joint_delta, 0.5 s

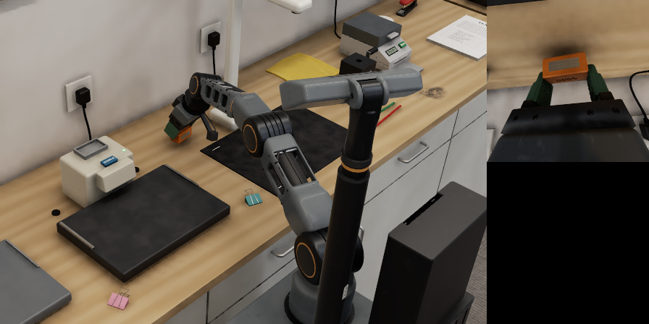R joints 21 61 45 17 50 -36, 732 -211 49, 47 6 -88, -13 99 0, 59. Torso joints 434. Camera -565 1057 1245, 52 -62 -58, -74 -67 6

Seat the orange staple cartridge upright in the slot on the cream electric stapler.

R438400533440542628490
